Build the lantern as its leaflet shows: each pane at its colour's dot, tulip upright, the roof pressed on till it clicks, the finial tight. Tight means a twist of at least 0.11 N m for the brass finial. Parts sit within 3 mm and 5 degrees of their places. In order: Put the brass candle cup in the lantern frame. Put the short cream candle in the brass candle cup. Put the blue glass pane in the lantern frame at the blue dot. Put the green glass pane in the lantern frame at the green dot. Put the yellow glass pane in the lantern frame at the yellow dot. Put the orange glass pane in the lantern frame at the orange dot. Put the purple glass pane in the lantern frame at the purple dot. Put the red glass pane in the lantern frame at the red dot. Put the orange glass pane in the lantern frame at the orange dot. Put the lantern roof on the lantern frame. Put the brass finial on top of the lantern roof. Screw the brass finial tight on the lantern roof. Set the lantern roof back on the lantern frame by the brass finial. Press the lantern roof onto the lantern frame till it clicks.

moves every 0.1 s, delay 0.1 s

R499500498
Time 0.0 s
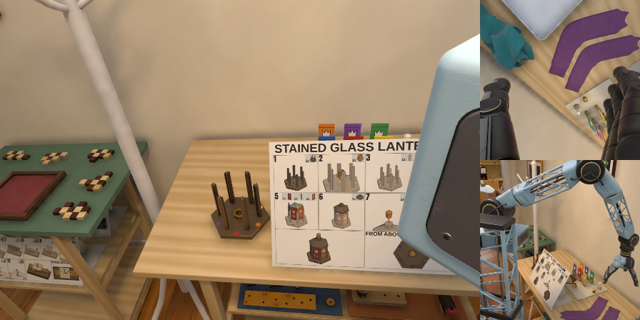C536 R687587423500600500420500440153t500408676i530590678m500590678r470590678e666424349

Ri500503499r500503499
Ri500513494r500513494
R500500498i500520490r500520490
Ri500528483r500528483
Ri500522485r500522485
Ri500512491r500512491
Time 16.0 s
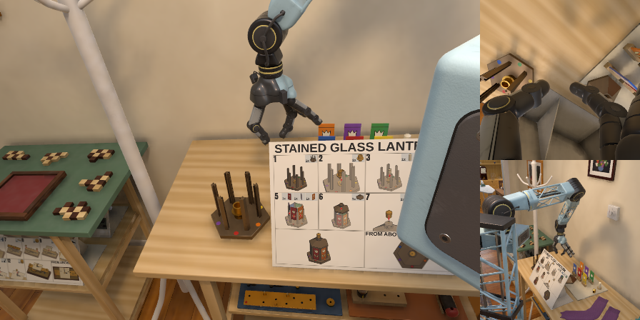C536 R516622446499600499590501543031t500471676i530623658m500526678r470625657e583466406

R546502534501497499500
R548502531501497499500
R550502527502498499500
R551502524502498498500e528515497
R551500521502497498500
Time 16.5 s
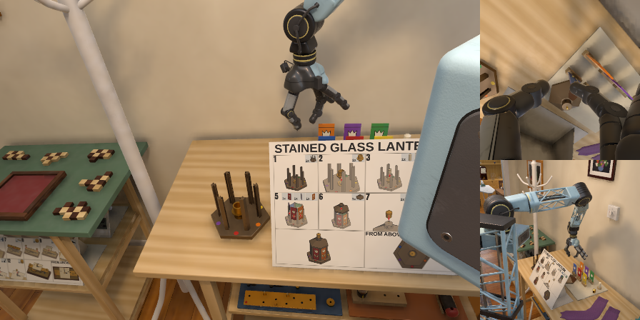C536 R540624462501600501588499547031t500471676i530623658m500526678r470625657e599471405

R553500518501497498500
R557503514501498499500
R558504510501498499500
R558503504501498499500
R556502499501497498500
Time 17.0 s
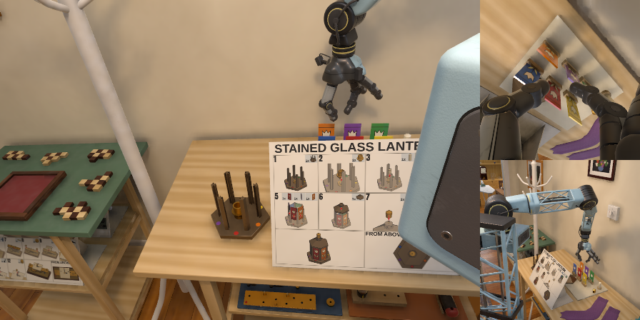C536 R569625470503600502586497551031t500471676i530623658m500526678r470625657e615472401

R556501495
R556501494501498498500
R558501495501498498500
R557502495501497499500
R556504494501498499500
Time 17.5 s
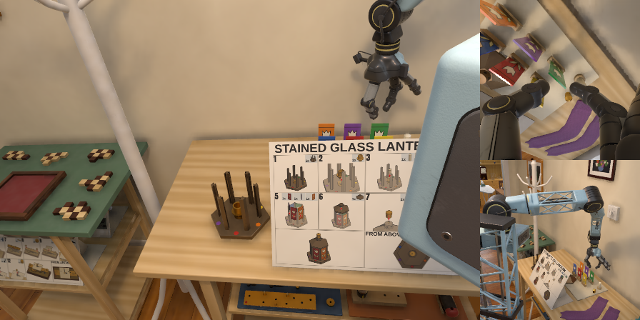C536 R598626468505600503584494554031t500471676i530623658m500526678r470625657e632470394

R550511494501498499500
R539520496
R525528497501499499500
R511529498
R503525498
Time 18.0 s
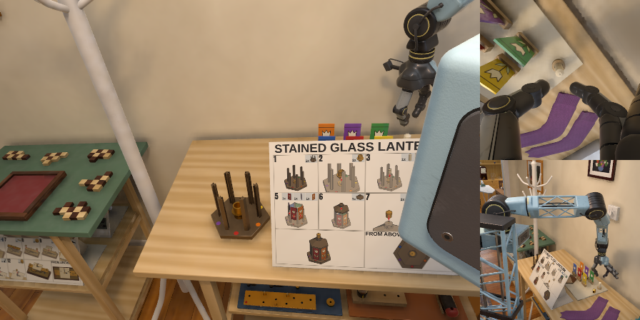C536 R618635467506600504582493557031t500471676i530623658m500526678r470625657e644476388

R499518498
R500510498
R499504498
hold
hold
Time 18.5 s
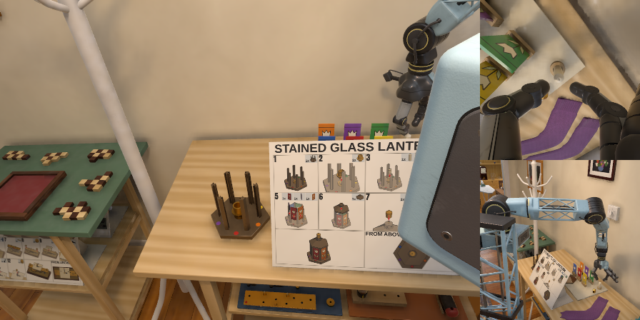C536 R619641466506600505582493557031t500471676i530623658m500526678r470625657e644483389

hold
R500500499
hold
R500502499
R499506499
R499512499
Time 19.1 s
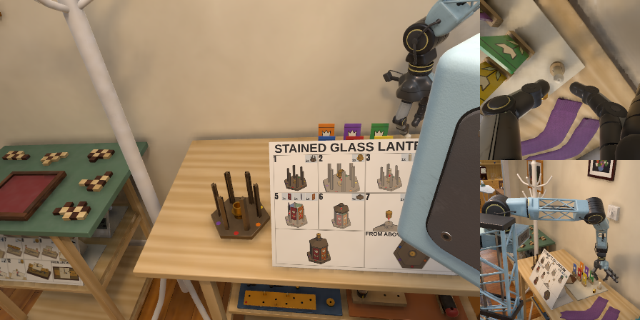C536 R619642467506600505582492557031t500471676i530623658m500526678r470625657e643483389

R499516499
R500516499
R500514499
R500511499t500503500i500501499m500496500
R500509498t500505500m500494500
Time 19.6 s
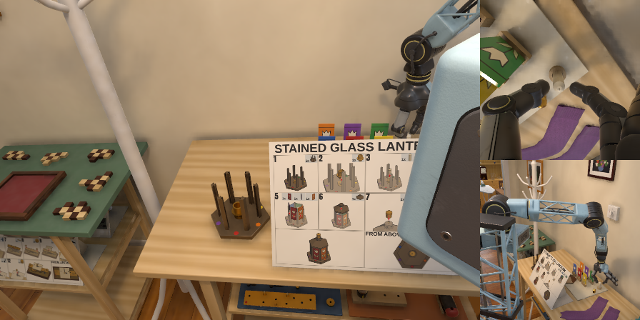C536 R619649467506600504582493557031t500471676i530623658m500526678r470625657e642490390

R500506499
R500502499t500505500m500494500
Rt500505500m500494500
Rm500494500
Rt500501500m500498499
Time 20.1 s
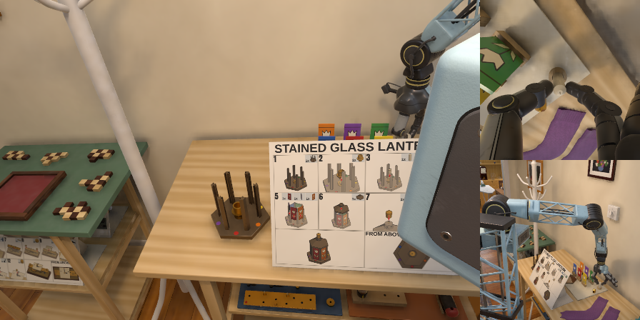C536 R619652467506600505582492557017t500478676i530622659m500518679r470625657e641492390

Rt500503499i500501499m500494497r500498502
Rt500506498i500498502m500490496r500494505
R499494498t500507497i500494505m500488495r500493506
R499485498i500492507m500489496r500492506e498502501
R500472498t500508497i500491506m500489496r500492506
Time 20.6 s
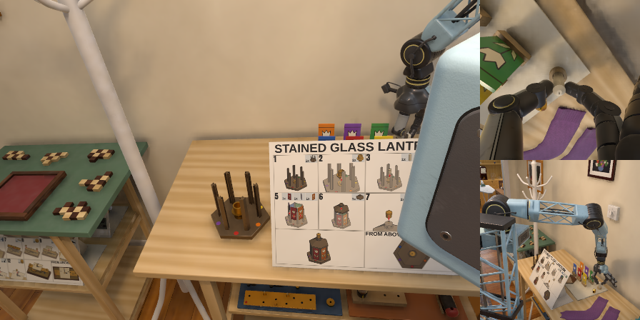C536 R619650467506600505582492557015t500478676i530618663m500516678r470619661e642492390

R499461498i500493505r500492506
R498451498i500493505r500492505
R495445498500499500500i500492505r500492505
R486445498500498500500i500496503r500492505
R473451496499496500500r500492505
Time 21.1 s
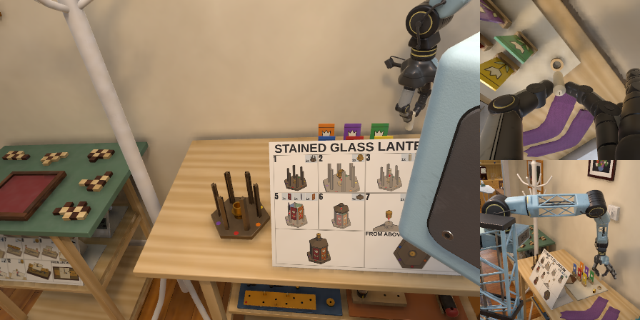C536 R618628466506600506582492557015t500479675i530605672m500516678r470607670e645474388

R458463495499494500500i500499500r500492504
R448478493499492500500i500502499r500492504
R442490492499491500500
R440496491500491500500
R441498490500491499500
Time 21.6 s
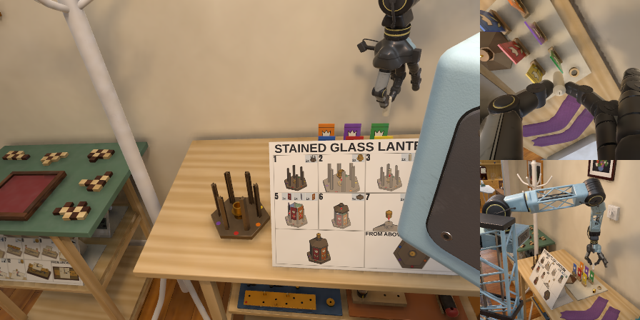C536 R595615464505600505574492567015t500479675i530605672m500516678r470596675e637460390

R443499489500491500500
R444500487500491500500
R444501485500491500500
R443501484500491500500
R443500483500491500500
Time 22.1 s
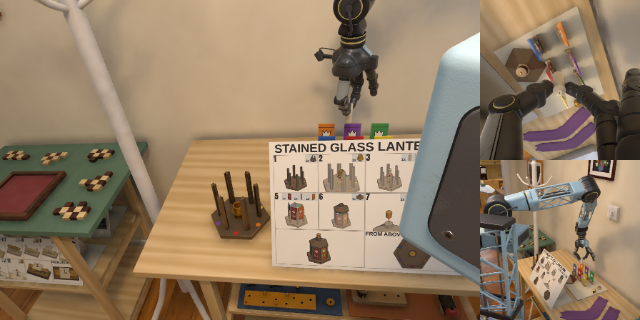C536 R566614459505600506563492578015t500479675i530606672m500516678r470596676e621459397

R444499481500491500500
R444498478500491500500
R445499475500491500500
R446499473500490500500
R448499471500491501500
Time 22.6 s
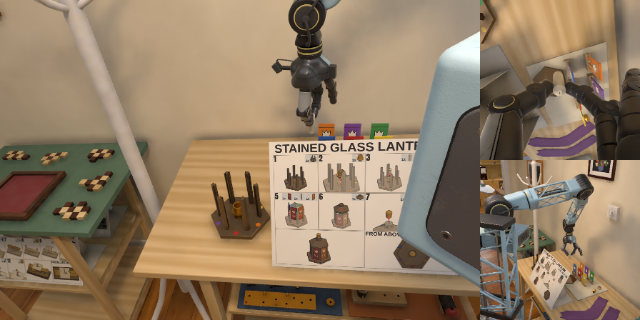C536 R538614450504600507549492587015t500479675i530606672m500516678r470596676e604458402

R450500468500491501500
R452500465500491500500
R453499463500491500500
R454499462500491500500
R455501461500491500500
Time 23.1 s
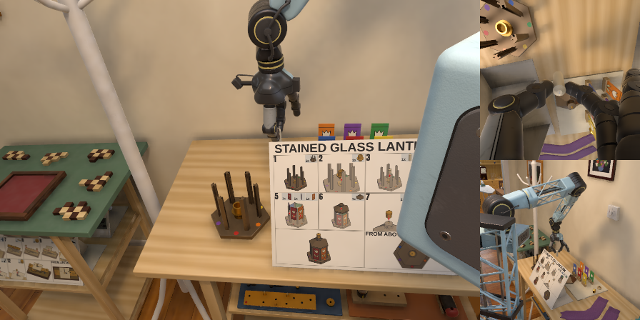C536 R513614434502600507535492594015t500479675i530606672m500516678r470596676e586458404

R455502460500491500500
R454503460500491500500
R456509462500492500500
R460520465500492500500
R469532473500494500500
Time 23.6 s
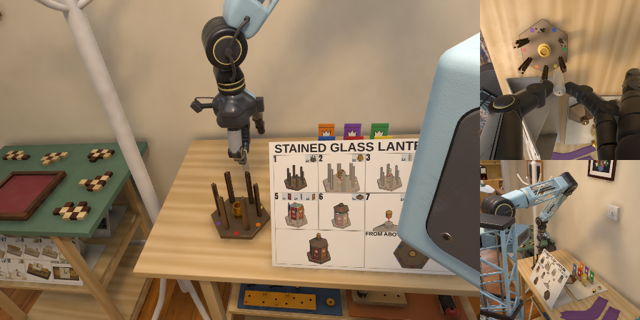C536 R490616416502600508520492598015t500479675i530606672m500516678r470596676e566459404

R481541483500496500500
R492541492
R499536497
R500526498e506528503
R501519498
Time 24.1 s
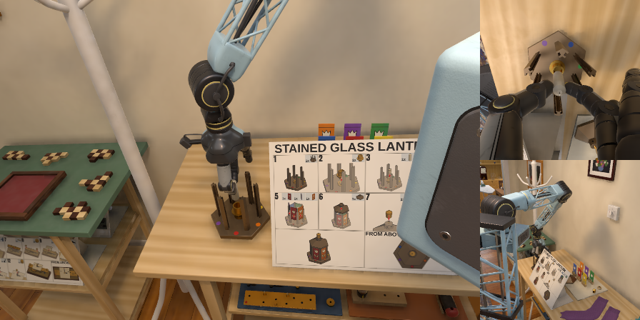C536 R483635410502600507515493599015t500479675i530606672m500516678r470596676e554474404

R500511498
R500505498
hold
hold
hold
R501502500500500501500
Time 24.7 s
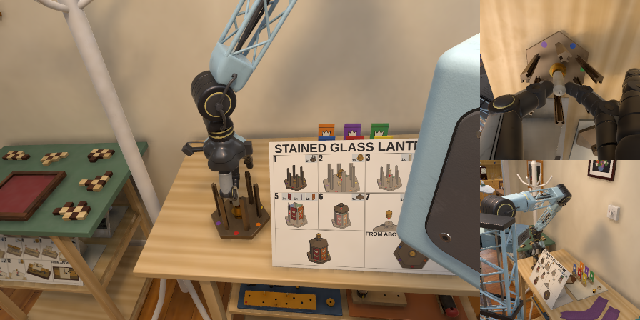C536 R483639410501600507515492599015t500479675i530606672m500516678r470596676e553479405

R502503501499500501500
R502502501499500501500
R501501499
hold
hold
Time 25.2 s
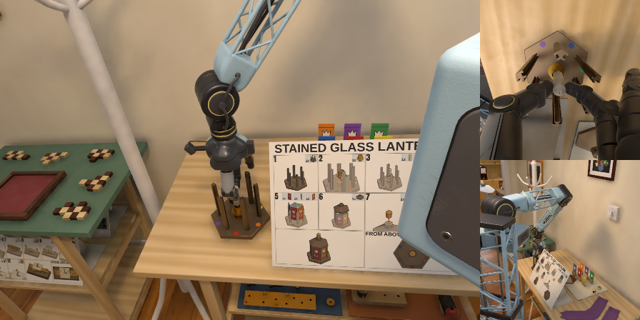C536 R483639411500600506515494599015t500479675i530606672m500516678r470596676e555480405

hold
hold
R500502498
R500505498499500500500
R500506498
R500506498
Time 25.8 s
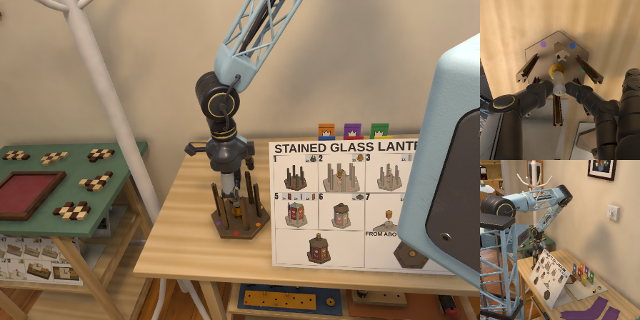C536 R483640411500600505515495599015t500479675i530606672m500516678r470596676e555481405

R500506498
R500506498
R500506498
R500506498t500506498m500492498r500499500
R500506498t500502499i500501500m500497499
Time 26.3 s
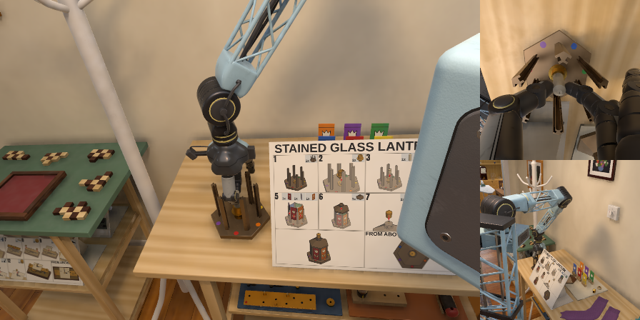C536 R484643410500600505515495599015t500479675i530606672m500516678r470596676e555483405

R500505498t500499500m500500499r500501500
R500503498m500500499r500501500
Rt500499500i500500501m500501500
Rt500499500m500501500
Rt500497500m500503500
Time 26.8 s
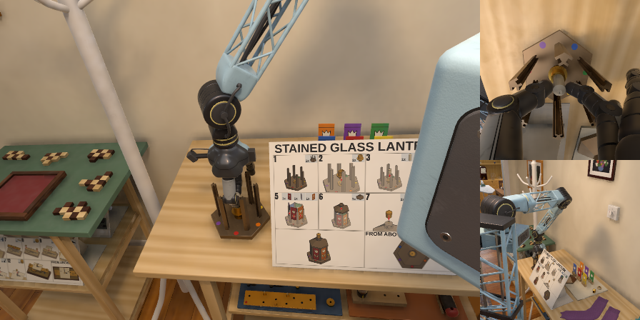C536 R484645410500600505515495599018t500477676i530607671m500518678r470596676e554485405

Rt500496500i500499500m500504500
Ri500504497m500504500r500506497
Rt500499500i500507495m500503500r500517490
R500496498i500517488m500502500r500522487
R500488498i500515489r500518488
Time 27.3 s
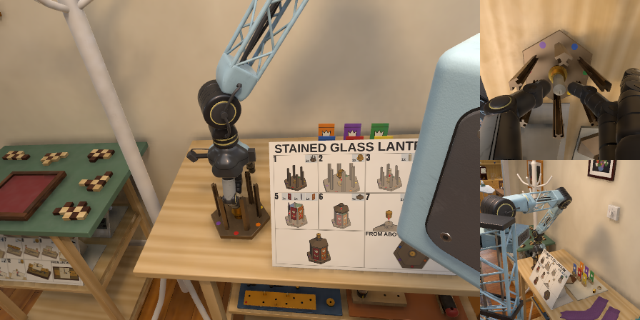C536 R484645410500600505515495599026t500473676i530606672m500523678r470606670e554485405

R500477498i500510492m500501500r500512491
R500468498i500506495
R503462503t500503500i500508493m500497500r500506494
R510459511t500505500m500495500r500504496
R520467521
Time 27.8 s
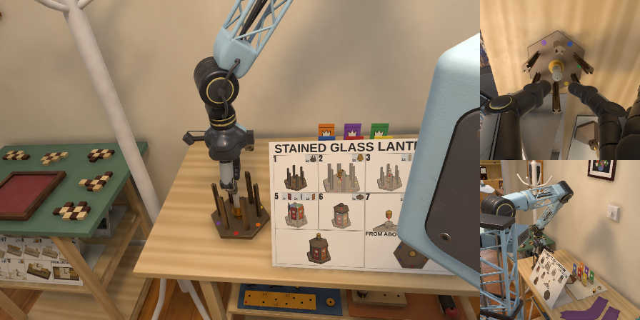C536 R484630412499600506515494599025t500475676i530622659m500522678r470621660e557474405

R529484531501501499500t500501500i500501499m500499500e541495505
R535499537t500503499i500498502m500494498r500503498e541506505
R537504538t500501500i500500499m500499500r500504496e540509504
R537503536501501500500i500499500m500498500e539508503
R538502534t500504499i500497502m500496499r500499500
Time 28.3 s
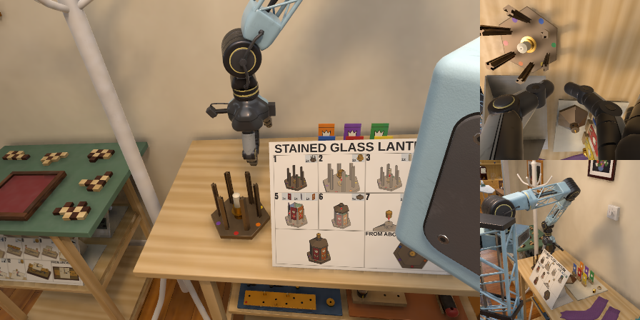C536 R500625429500600506516494599015t500479675i530623658m500517677r470623659e572467406

R540503533501501499500t500500501i500502499m500501500r500502499
R543503532501501499500t500501500i500501499m500499500r500501499
R545503528i500502499m500503501r500502499
R548503525502501500500
R550504521
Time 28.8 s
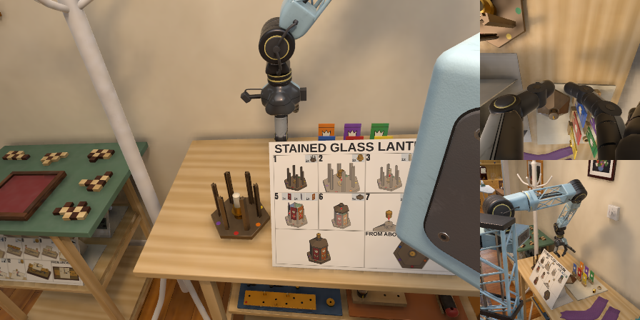C536 R522626445501600508517492598014t500480676i530625657m500517678r470625657e588468406

R550502519501501499500
R547501516501501499500
R541501514
R535504511501501500500
R528506509
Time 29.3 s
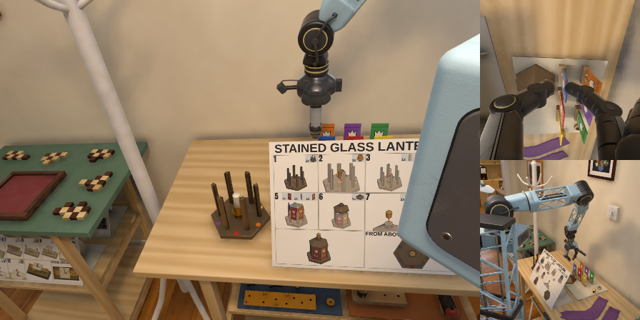C536 R546627454501600509518491598015t500480676i530625657m500518678r470625657e604467404

R520507506
R511508503
R504507500501500499500
hold
R499501498
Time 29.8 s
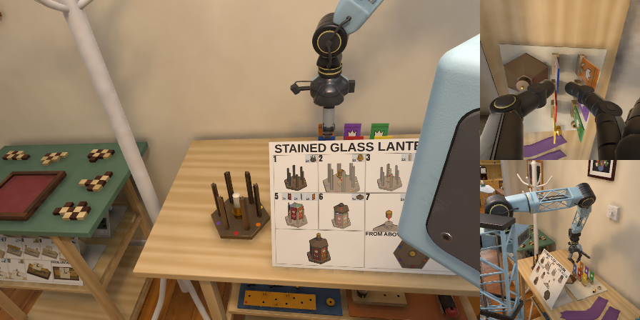C536 R553630457502600509519490598015t500480676i530625657m500518678r470625657e609470403

hold
hold
R499506498
R499511498
R499515498
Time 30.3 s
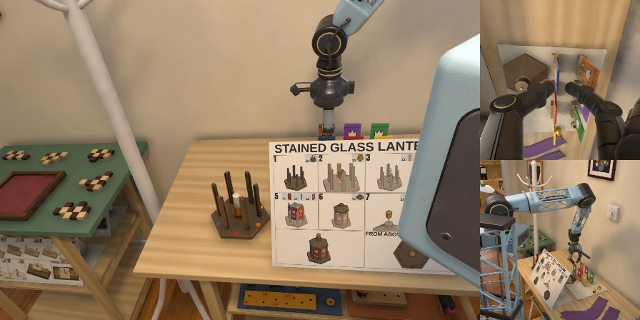C536 R553632457502600510519490598015t500480676i530625657m500518678r470625657e609471403

R500514498t500501500m500499500
R500512497t500504500m500496500
R500509498501501500500
Rt500504500m500496500
Rt500504500m500496500
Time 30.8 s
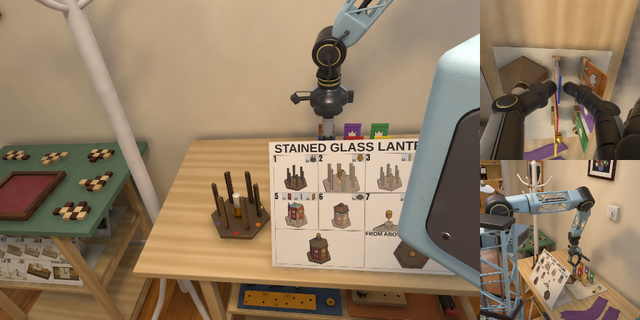C536 R553638457502600510520490598009t500483675i530625657m500515678r470625657e607476404

R499500497500500500500t500504500m500496500
R499500497t500504500m500496500
Rt500504500m500495500
Rt500499500m500499500
Rt500504498i500498502m500493496r500498501
R500495498t500508496i500494505m500487493r500495505
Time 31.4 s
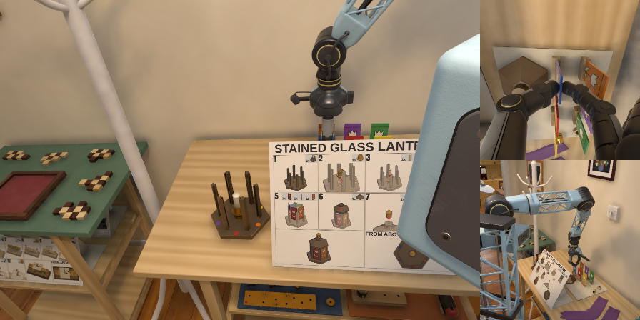C536 R553638457502600510520490598001t500487676i530625657m500511679r470625657e607476404

R500486498t500511495i500492507m500484492r500493506
R499474498i500492506r500492506
R497464497500499500500i500492506r500492506
R488461492500495500500i500492506r500492506
R473464485500489500500i500492505r500492505
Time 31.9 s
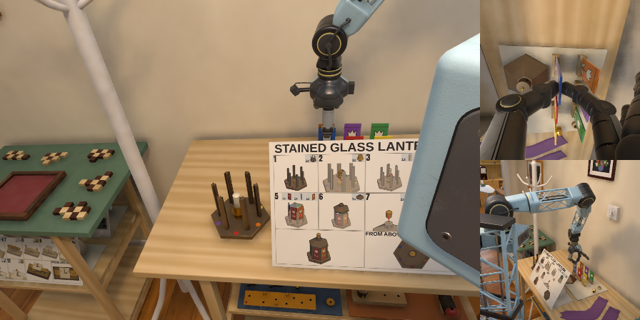C536 R553629457502600510519490598000t500488675i530615665m500509677r470615665e609468403

R459472479500484500500i500492505r500492505
R452479477500482499500i500493504r500492505
R451484474500481499500i500493504r500492505e483503504
R451484472500481500500i500493504r500492504
R451484472500481500500
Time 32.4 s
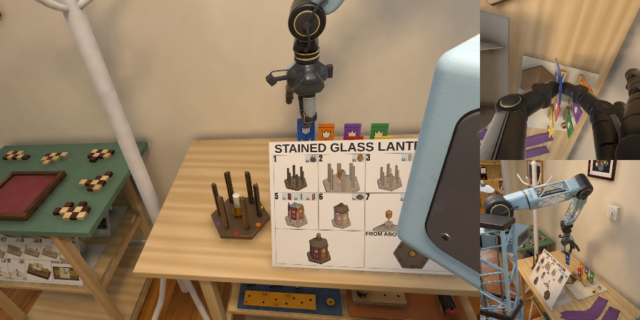C536 R534615448500599510493490599000t500488675i530604672m500509677r470603673e601458403

R451484472500481500500
R450486472499481500500i500498501r500496501
R452486473499481500500
R453487474500481500500
R452487474500481500500
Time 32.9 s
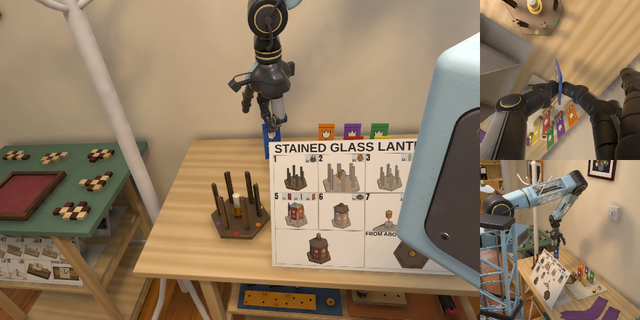C536 R509607435496600509460490591000t500488675i530599675m500509677r470595676e588454404

R452488473500481500500
R452487474500481500500
R455489475500482500500e482511502
R458492477500484500500e484513502
R466500481500487500500
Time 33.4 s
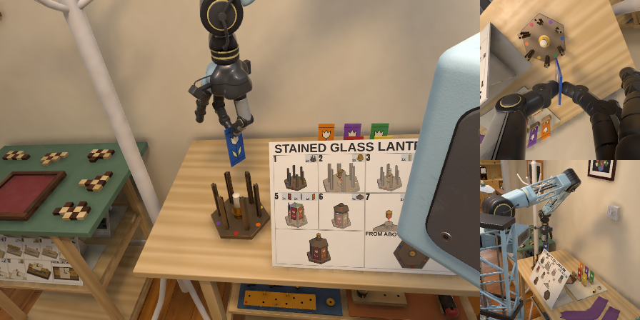C536 R485600423493600507432490573000t500488675i530598675m500509677r470594676e573453404

R475509486500491500500
R485515491500495500500
R494515495
R499510498500499501500
hold
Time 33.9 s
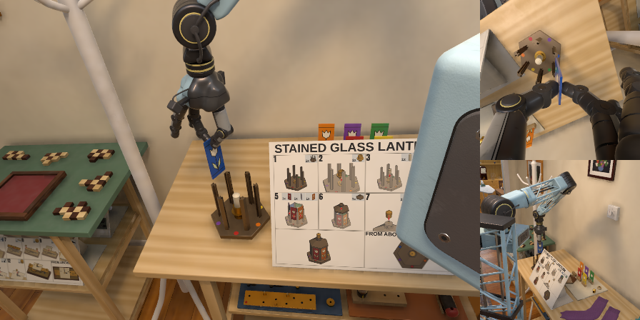C536 R473604418493600506422491562000t500488675i530598675m500509677r470594676e564459404

hold
hold
hold
R500502498
R500504499501500500500
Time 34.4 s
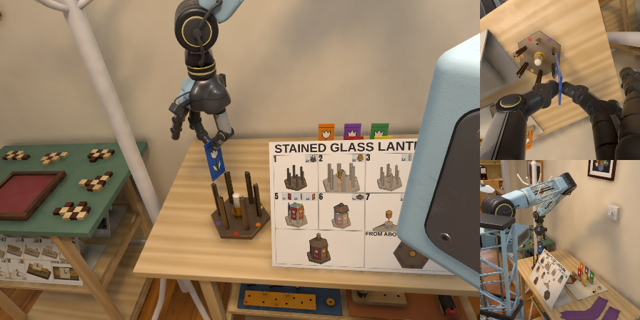C536 R473605418492600506422490562000t500488675i530598675m500509677r470594676e564460404

R500506498
R500506498
R501506498
R501506498
R500505498
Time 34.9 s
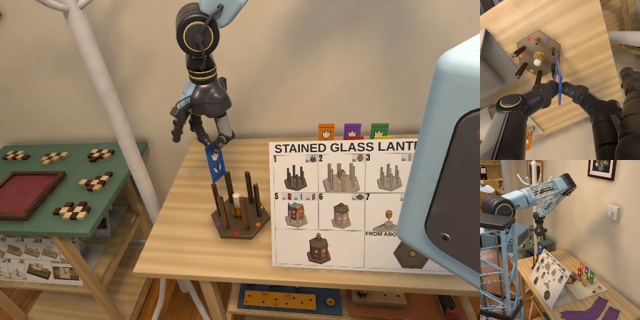C536 R474608418492599506422490562000t500488675i530598675m500509677r470594676e564461404

hold
hold
hold
R500509499
R500520499
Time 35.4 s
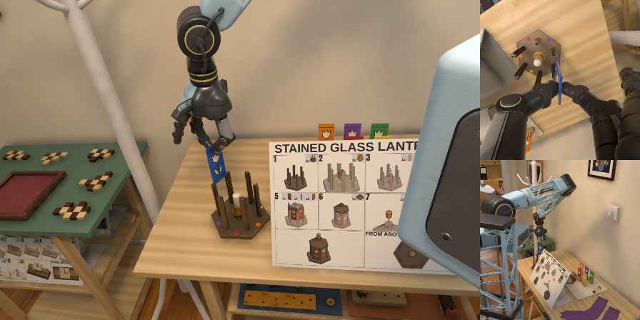C536 R474609418492599506422490562000t500488675i530598675m500509677r470594676e563462405

R500532499
R499538499
R500540498
R500538497
R501531498
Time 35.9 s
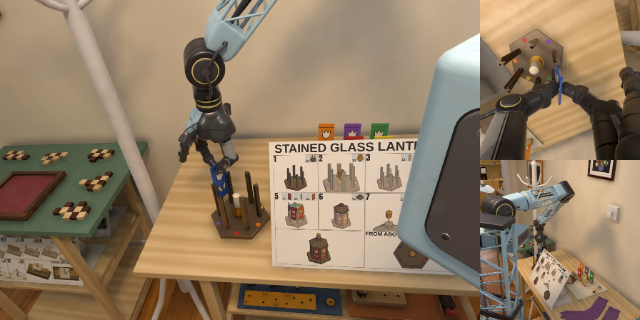C536 R473626418492600506422490562000t500488675i530598675m500509677r470594676e560474405

R501524498t500508497i500499500m500489496e505526502
R500517499t500503499m500496499
R500512498t500499500i500501500m500501500
R500506498i500501500
hold
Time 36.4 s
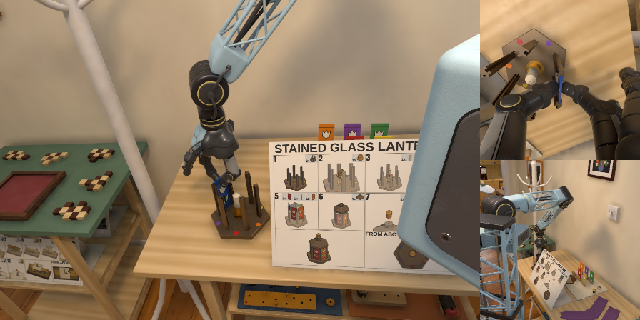C536 R474636418492599506422490562001t500487675i530599675m500511678r470594676e557483405

Rt500499499m500500499
R500500499t500497500i500501499m500503500r500502499
Rt500494500i500510494m500506500r500511495
Rt500494501i500515491m500506501r500520489
Rt500496501i500516490
R501495498i500515489r500515490
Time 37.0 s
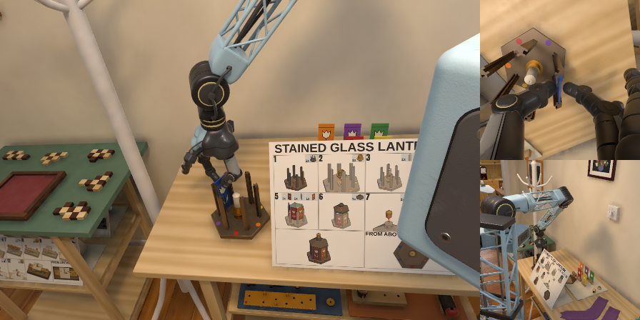C536 R474636419492599506422490562011t500482675i530607671m500516678r470604671e557483405

R502486498500501500500i500512491r500511492
R510477503500503500500i500508493r500510493
R522473508500506499500i500505496
R535477514500509499500r500504497
R545486517500512500500
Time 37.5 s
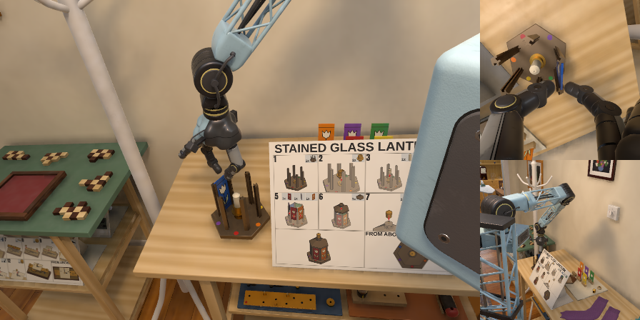C536 R478628420492599507425490565014t500480676i530623658m500517678r470623658e562476406

R552495518500514500500e551494503
R556499519500514500500e552499502
R556501519500514499500e550500500
R555501520500514499500
R553502520500514500500
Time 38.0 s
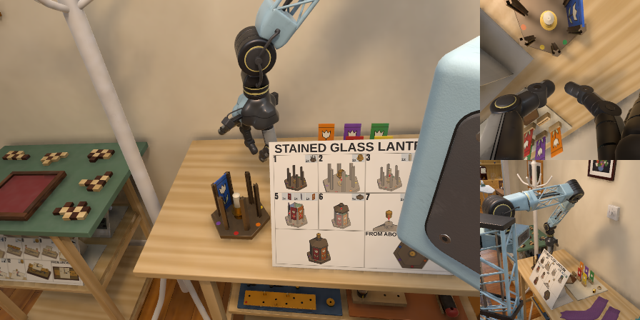C536 R504624430494599509442489581014t500480676i530625657m500517678r470624658e582468406

R553501520500514500500
R554503519500514500500
R553502519500514500500
R553502519500514499500e542509494
R554502519500514499500
